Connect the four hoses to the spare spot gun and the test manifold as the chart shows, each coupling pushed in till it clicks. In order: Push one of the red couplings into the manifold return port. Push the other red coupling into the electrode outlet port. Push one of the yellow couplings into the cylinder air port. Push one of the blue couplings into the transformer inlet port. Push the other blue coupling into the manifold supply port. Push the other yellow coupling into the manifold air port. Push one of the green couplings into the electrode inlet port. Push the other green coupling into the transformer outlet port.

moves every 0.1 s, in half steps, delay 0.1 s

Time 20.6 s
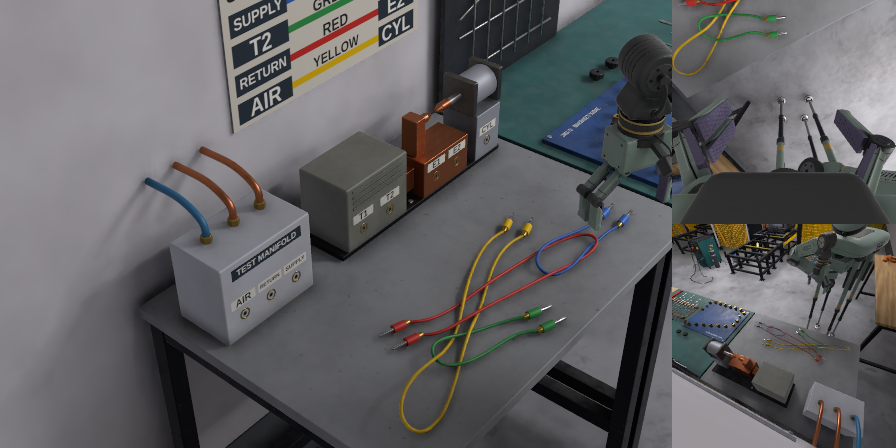C537 R603731559500600500591500541120e682713569

hold
B502499502
B508496506
B517491511
B527486517
B535482522
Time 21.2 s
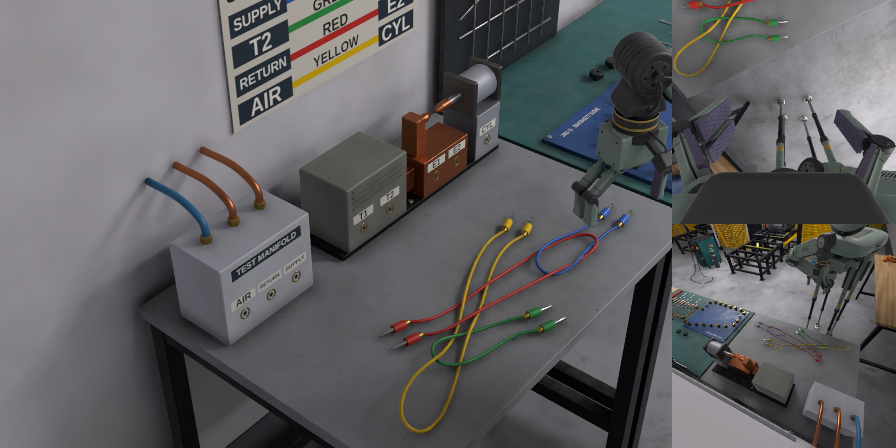C537 R601731562500600500590500543120e680713572

B542479527
B549476532
B555473536
B560470539
B563469541
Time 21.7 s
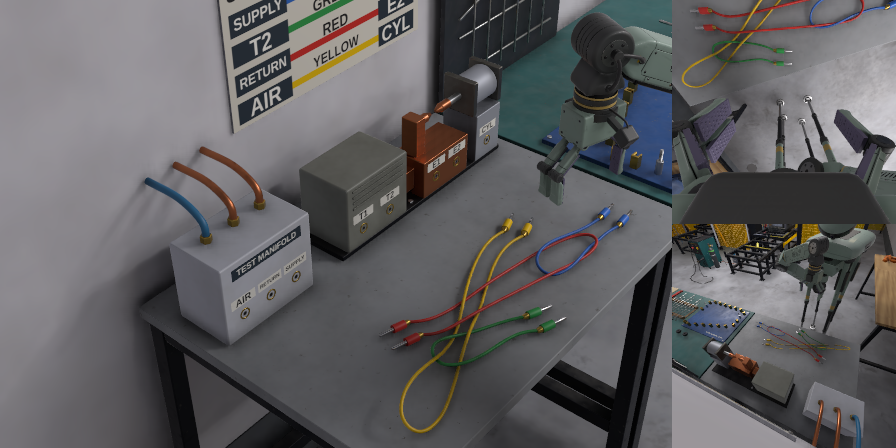C537 R589731579500600500585500552120e668713596

B565468543
B564469542
B563470541
B562470540
B560471540
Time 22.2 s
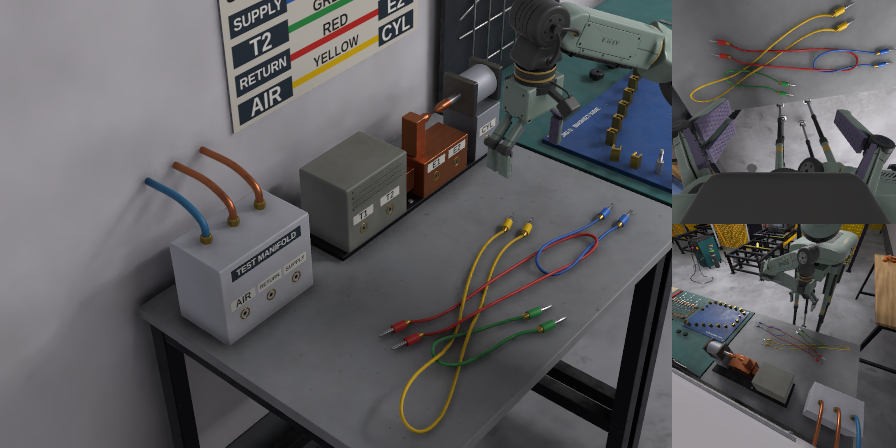C537 R568731601500600500575500566120e640713634

B555473536
B548476531
B542479527
B535482523
B528486519
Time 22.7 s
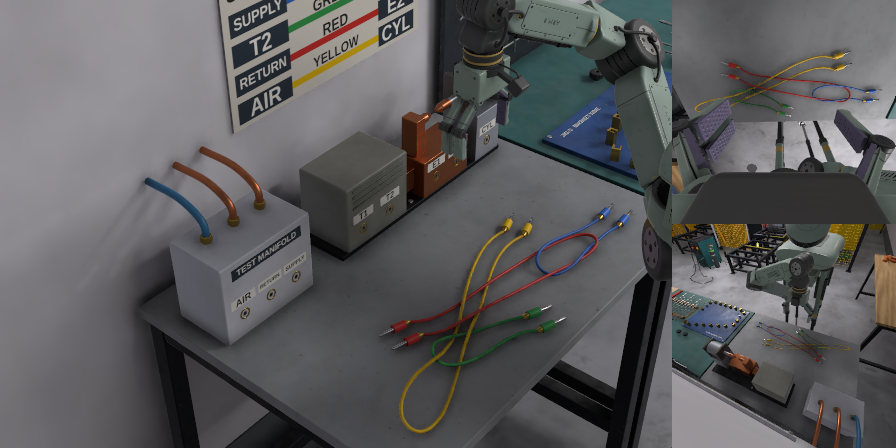C537 R552731614500600500568500573120e623713652

B519490513
B509495506
hold
hold
hold
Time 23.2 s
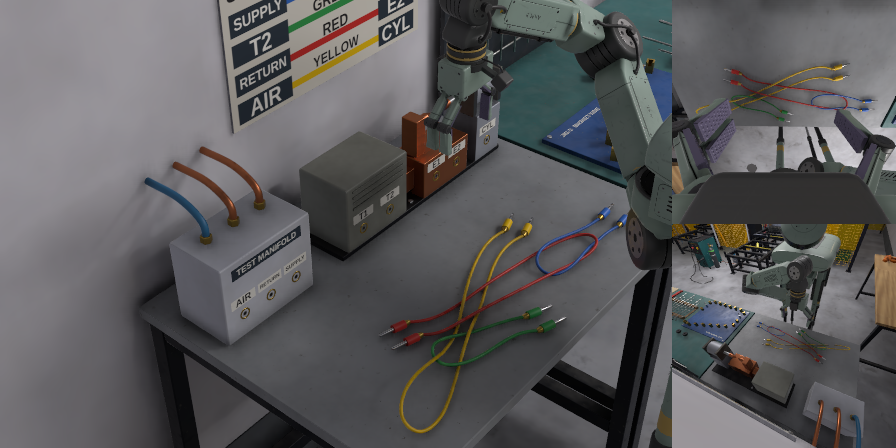C537 R548731617500600500566500575120e615713659

hold
hold
hold
R493516491500498500460
R484534481500492500460
R475554470502480502460
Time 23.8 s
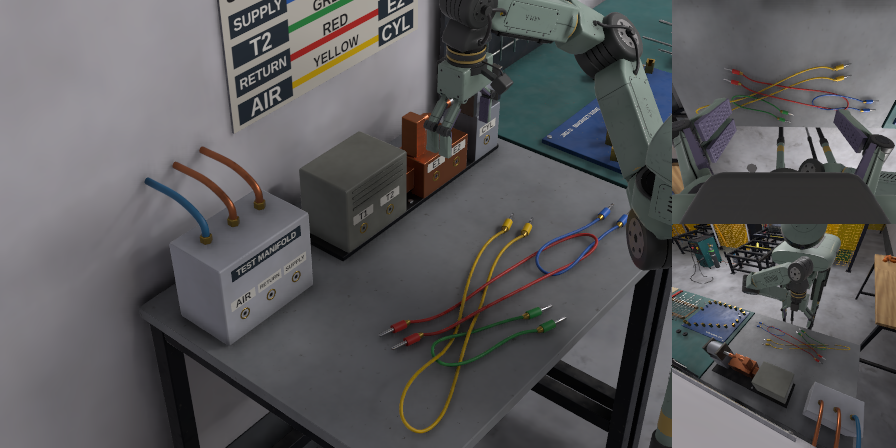C537 R547733616500600500565500576117e615714659

R468564463502466504460
R464576457503452506460
R460584454503440508460
R459586452503436510460e449556511
R459586452501434510460e451558509
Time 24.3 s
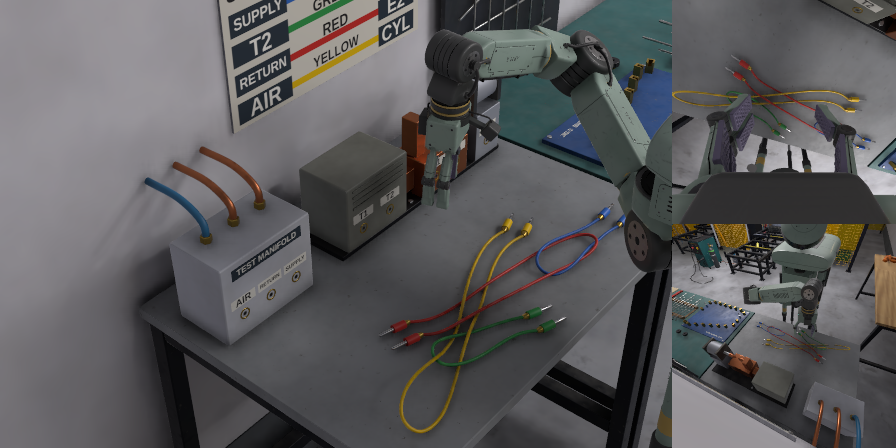C537 R538752606495600502531500595075e604723661

R462584453501434510460e454558506
R462584453499432510468e468540503
R462586453499434508500e472536501
R462586453497438508500
R466582459497446508500
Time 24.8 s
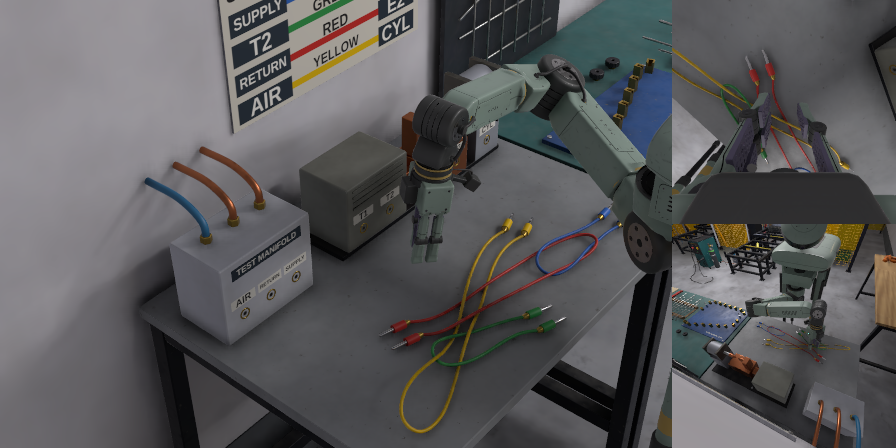C537 R528774593488599497472500596030e593736662

R471576467497456506500
R482564478498472504500
R489550487498486502500
R495528494
R498510498
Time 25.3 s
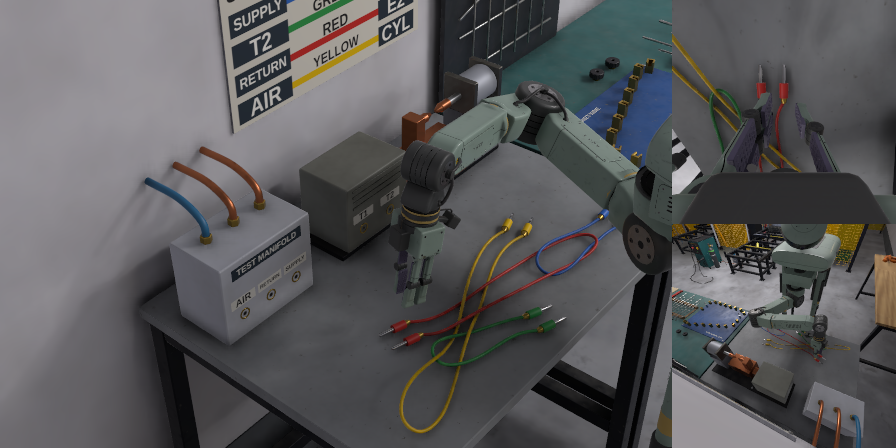C537 R523791586486599491446500584029e586748662

hold
hold
R500514500
R498530500498500502500
R498548500
R500556500498500504500
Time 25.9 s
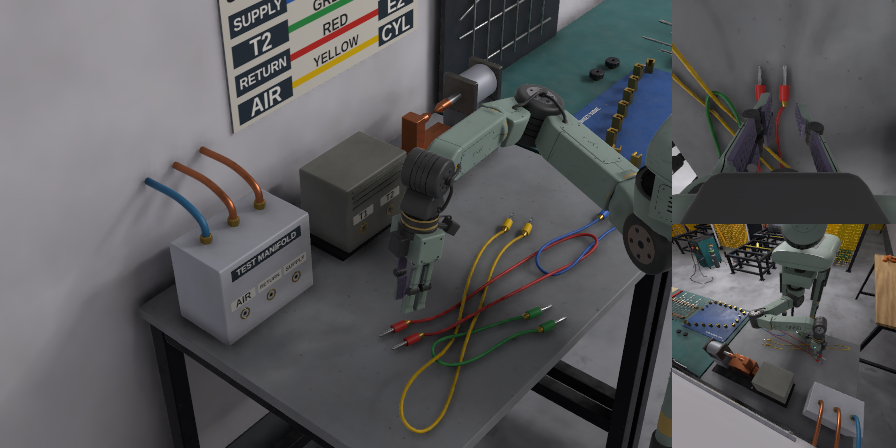C537 R522795586486599491446500584029e586751662

R500552500
R500540500
R500524500
R500512500
R500504500
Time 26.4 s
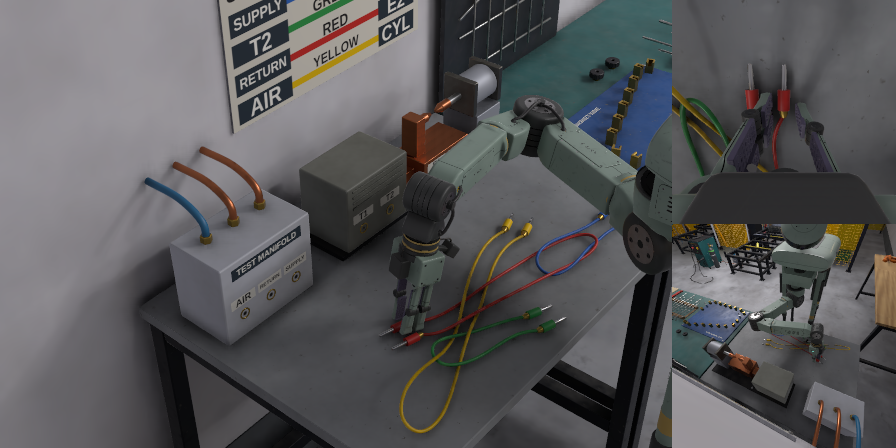C537 R522806586484598490446500584029e587757663

R500502500500500500471
hold
hold
hold
hold
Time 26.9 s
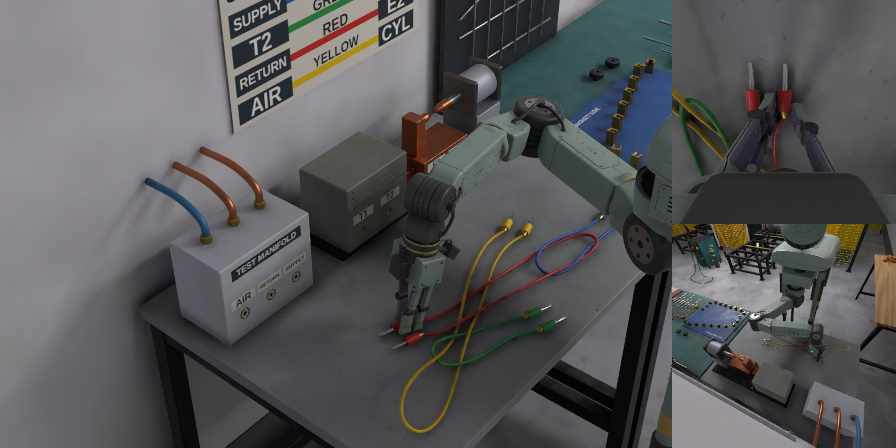C537 R522806586484598490446500584016e587757664

hold
hold
hold
hold
R500492500
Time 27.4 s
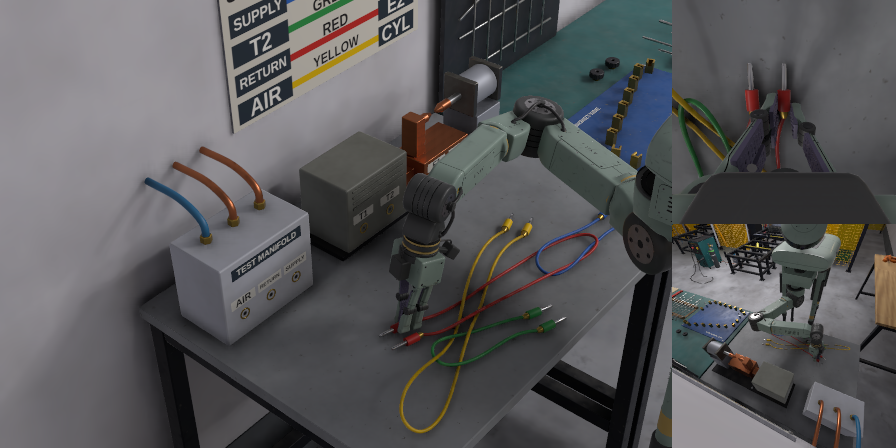C537 R522806586484598490446500584015e587757664

R500478500
R500456500
R500438500
R500430500
R500434500
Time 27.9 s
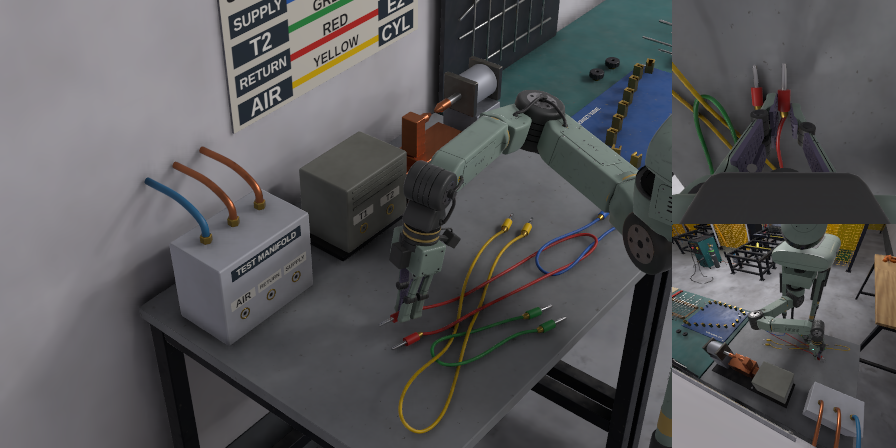C537 R522798586484598490446500584014e587753663

R500456500
hold
hold
hold
hold
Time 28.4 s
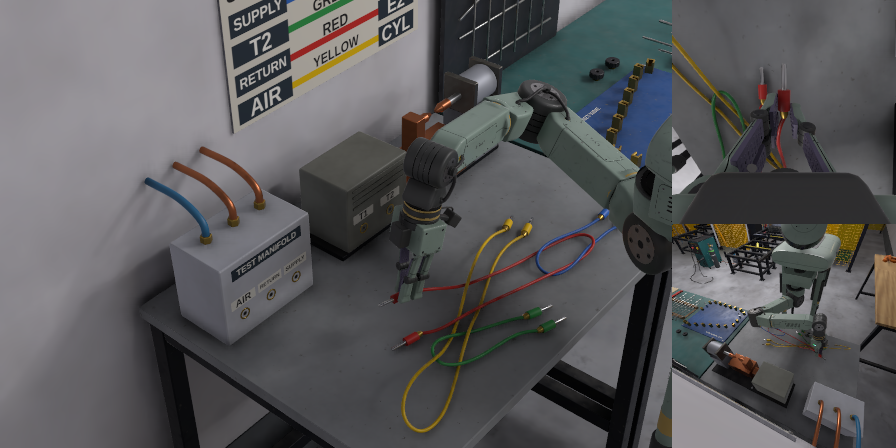C537 R522789586484598490446500584014e587748662

R483486494500512500500
R463472487500526500500
R440464481502544500500
R428470479502556500500
R418478478500566500500
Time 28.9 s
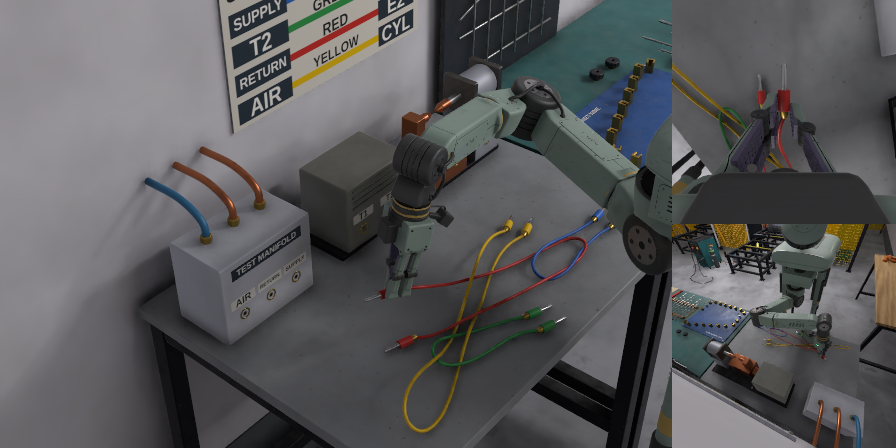C537 R516785584483598493461500592014e581743658

R415492476500572502500
R417510476500572504500
R419524475500572504500
R426544483500572502500
R431556492500570502500
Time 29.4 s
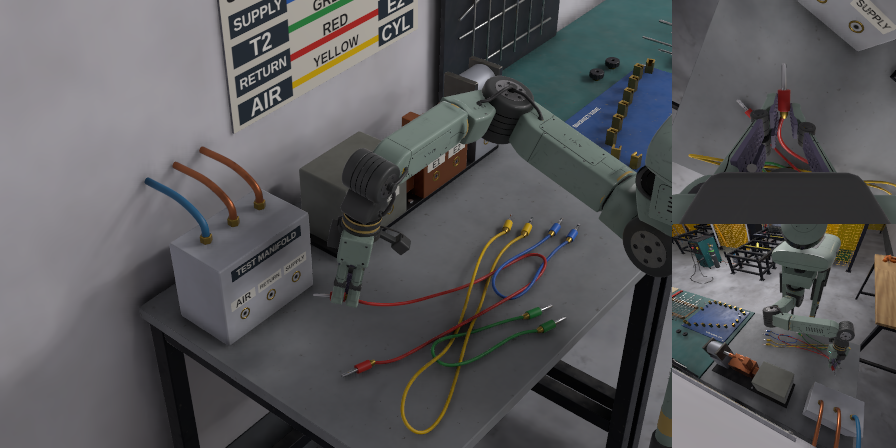C537 R495784577482598505522500598014e566735641

R437552510500562502500
R442538527500550502500
R451526535500532502500
R463518534500514502500
R478508520
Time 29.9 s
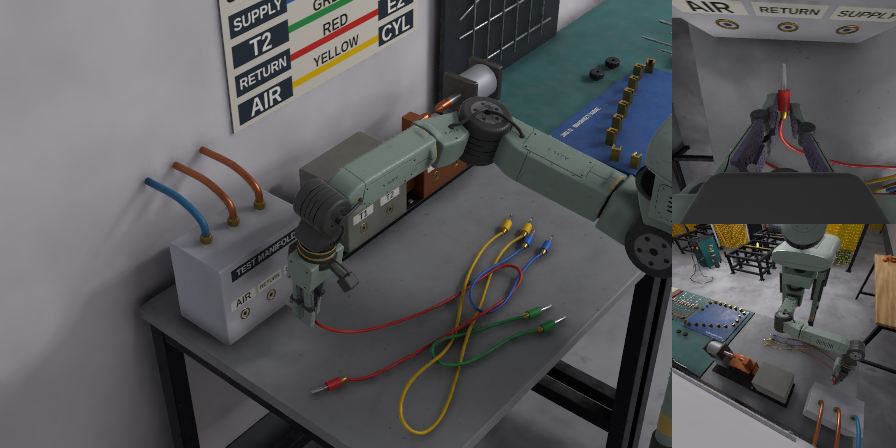C537 R479795580486598513565499576014e557739631

R493502509
R500500500
hold
R498500500500502500500
R495500507
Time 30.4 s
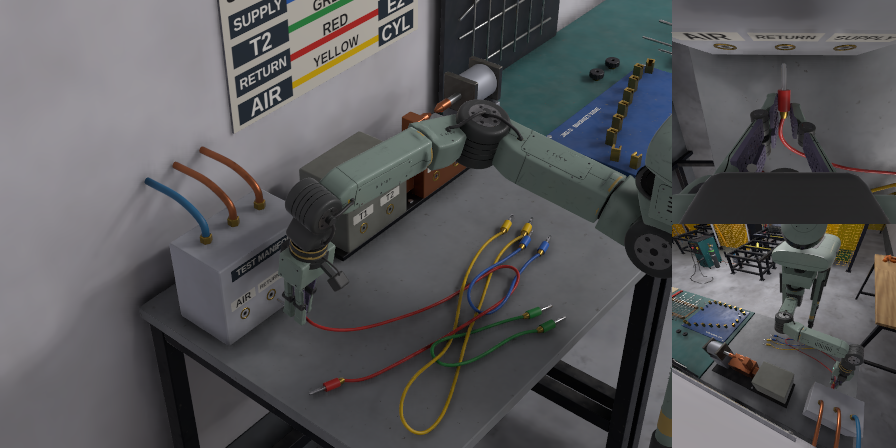C537 R476796583486598513567500574014e556740630

R489498513500502500500
R487498515
R489500511
R489500509
R487500511
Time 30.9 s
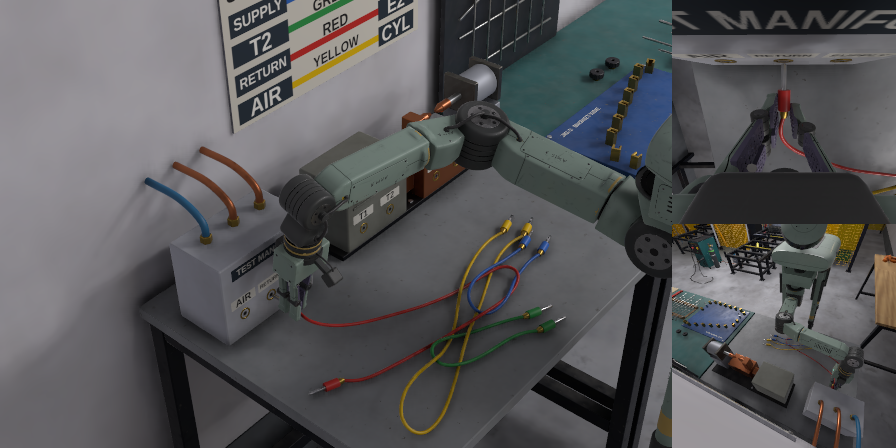C537 R473796586486598513567500574014e556740630

R485500513
R482502518500502502500
R478502520502502504500
R474502524
R478500522502500504500
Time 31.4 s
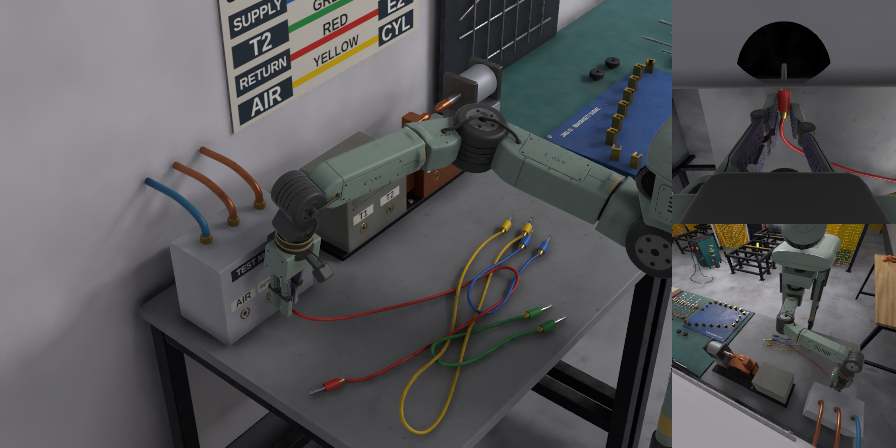C537 R470796589486598513567500574014e555741629

R474502524505500506500
R476502522
hold
R491500511502502504500
R496500504500502502500
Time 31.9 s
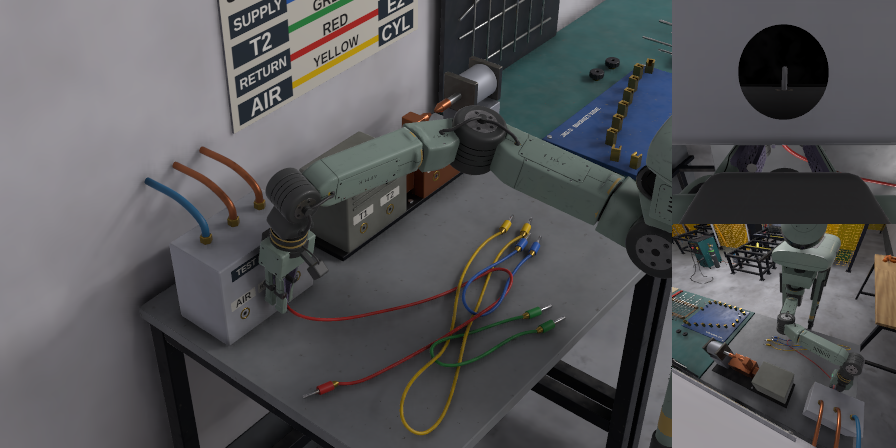C537 R467796591485598514567500574014e554741628

R500500502500502500500
R500500500
R500500500500502500500
hold
hold
R500500500500502500510
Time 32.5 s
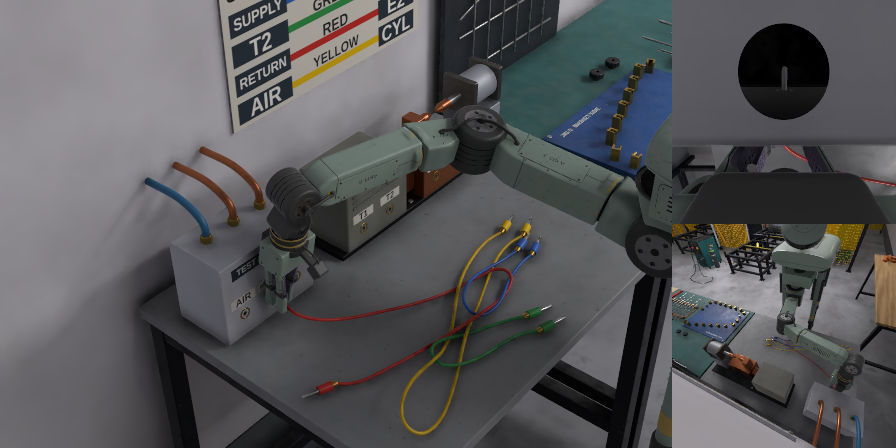C537 R467796591485598514567500574014e554741628

R502500500500502500509
hold
R500500500
hold
hold
R502502498500500502500
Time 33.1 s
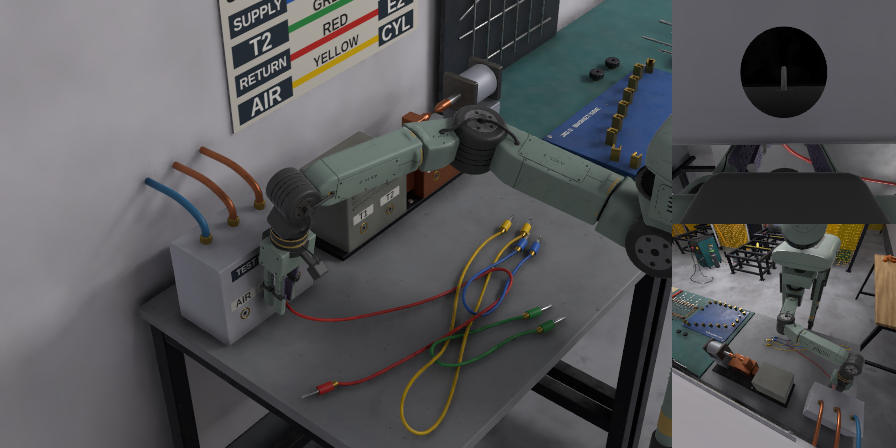C537 R468796591485598514567500574024e554741628

R506506495504498504500
R506508495505498506476
R504504496502498504500
hold
R500500500
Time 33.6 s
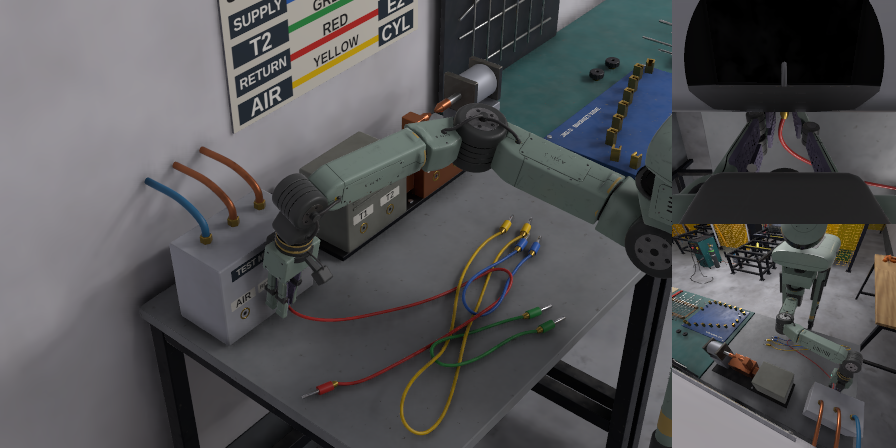C537 R468797590482597516567500575019e555741630

hold
hold
hold
hold
hold
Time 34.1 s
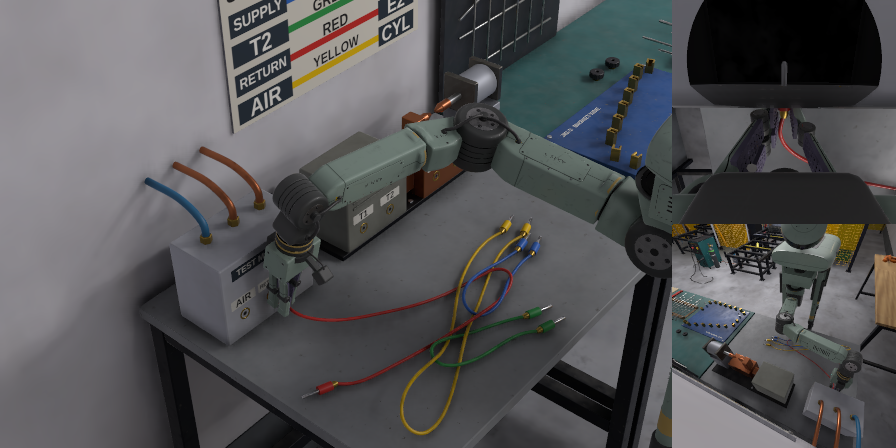C537 R469797590482597515566500575014e555741630

hold
R496500504500500498500
R491498509
R487500513502500500500
R483502516502500504500
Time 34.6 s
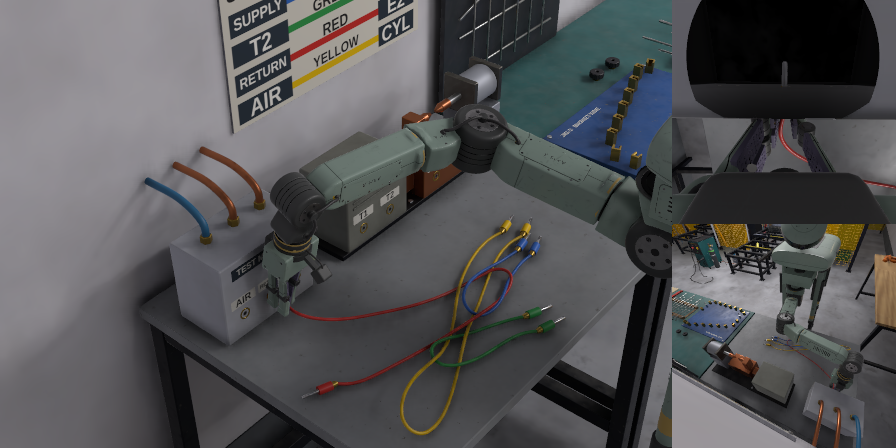C537 R468797590484598515566499575014e555741629

R483502516503500506500
hold
R491500509502500502500
R495500507500502502500
R498500502500502500500
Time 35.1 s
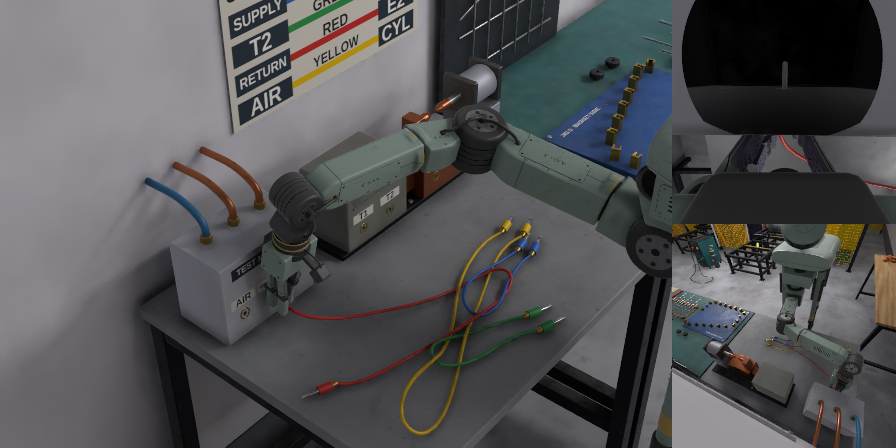C537 R468797591484598515566499575014e555741629

R500498502
hold
hold
R500498502500502500515
hold
hold
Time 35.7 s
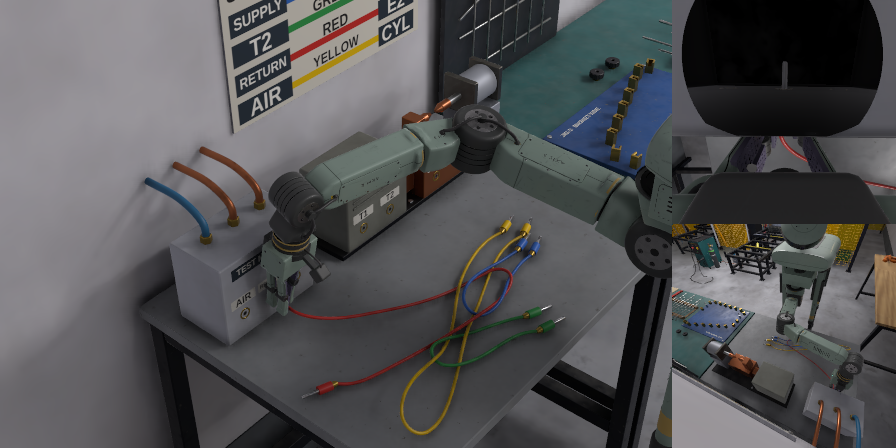C537 R468797591484598515566499575014e555741629

R500500500
hold
hold
R502490496
R507470491500498500500
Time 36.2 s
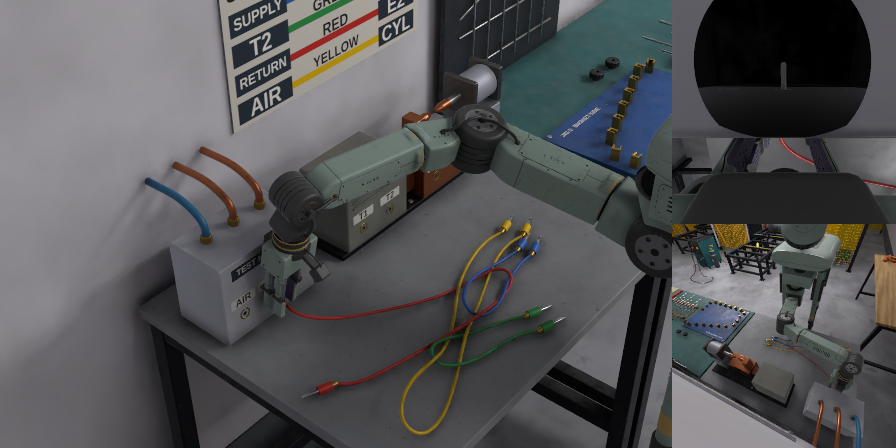C537 R468797591484598515567499575029e555741629

R515456485498492500500
R522452482500482500500
R529456471500468498500
R538460460500454498500
R539468446498442498500
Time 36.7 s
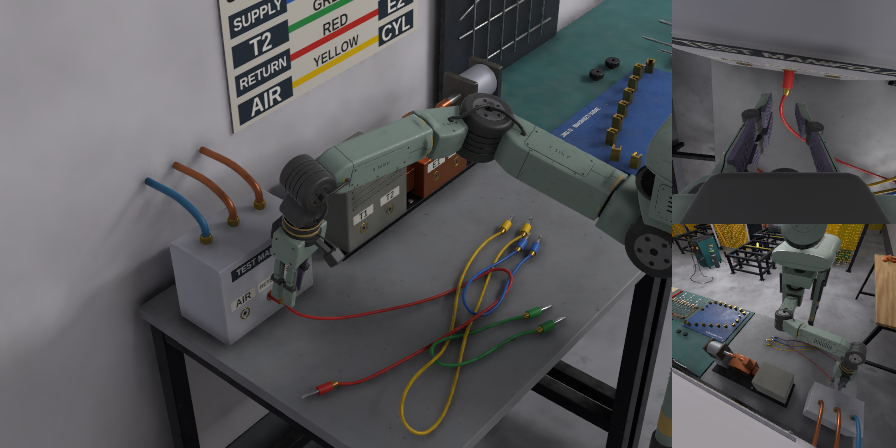C537 R473786585482598512553499585029e557736630

R534478437498436498500
R525488427500432496500
R521496424500430496500
R517502424500432496500
R515508422500434498500
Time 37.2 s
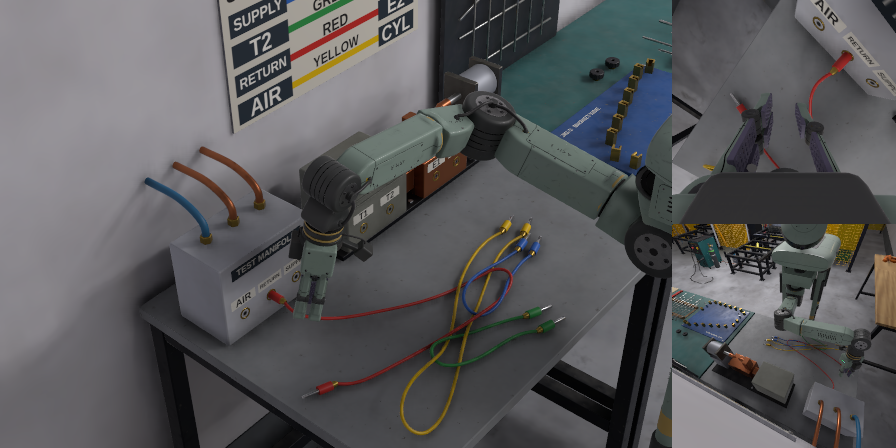C537 R481782568481598500497499600029e558736631

R513518426500438498500
R513530441500446498500
R512538457500460498500
R511540471500478500500
R506532483500490500500
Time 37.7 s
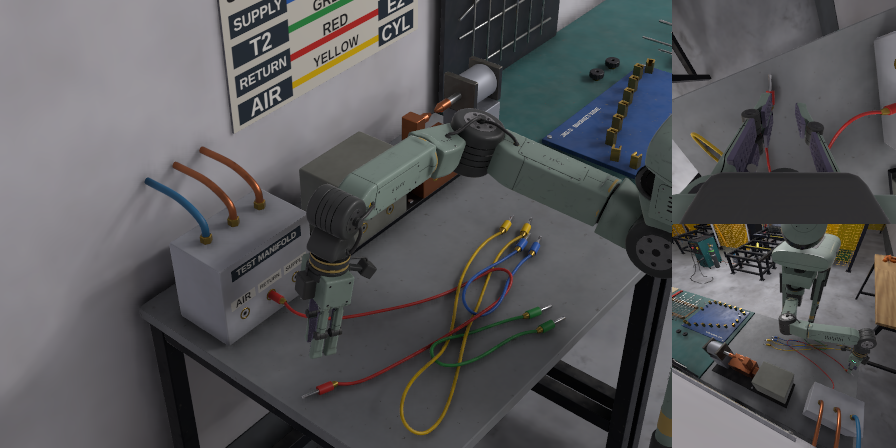C537 R485788553484598492452499588029e553741626

R503516494
hold
R500500500498500500500
hold
hold
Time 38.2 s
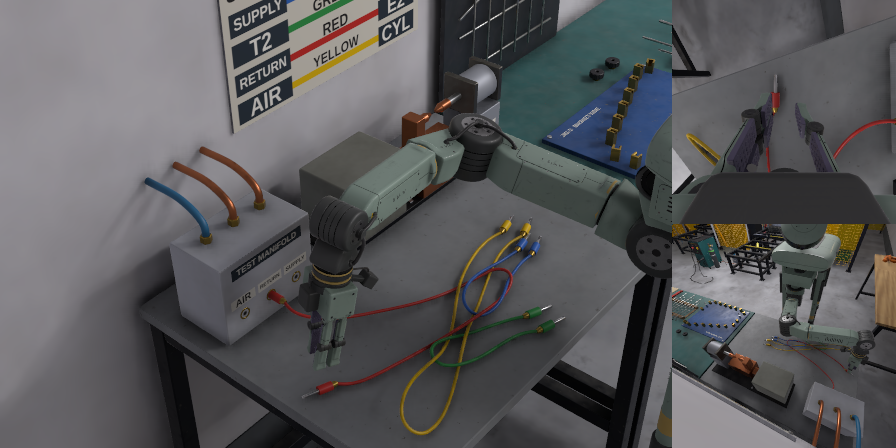C537 R485792551484598491450500586029e552743626

R508512497500502500500
R517526492500504500500
R523546490500506500500
R521556490500506500500e499530510
R514554495
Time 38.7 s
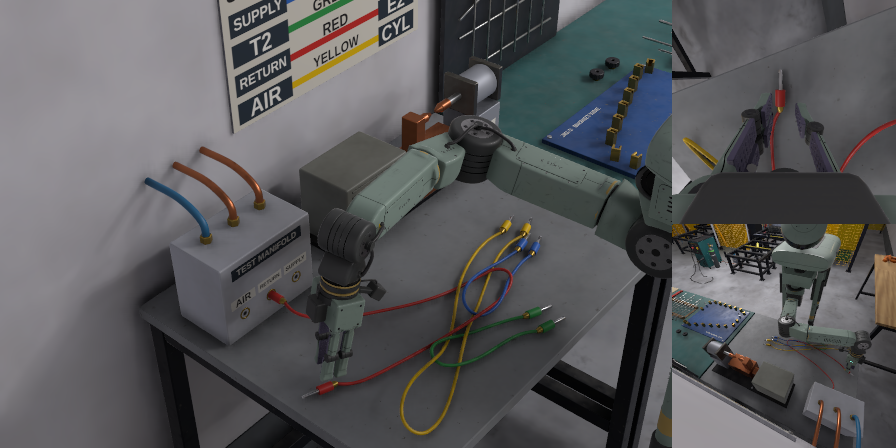C537 R489798550484598492452500588029e553745627

R506542497
R502526500
R500514500
hold
hold
